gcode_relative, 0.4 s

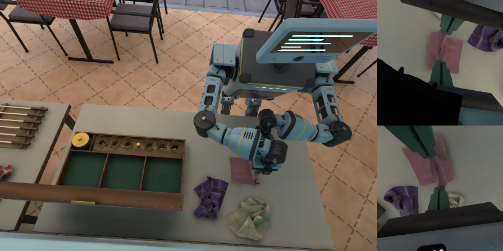R 547 -49 127, 6 0 -100, 0 100 0, 2. L 461 -52 123, 44 0 -90, 0 -100 0, 3. Base. Camera 847 -414 1022, -50 3 -86, -5 100 6

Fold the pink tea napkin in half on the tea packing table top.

T1 G91 G1 X-1.4 Y26.5 Z9.8 A0.0 B0.0 C0.0 S0.0
T2 G91 G1 X-2.1 Y26.0 Z6.6 A0.0 B0.0 C0.0 S5.2
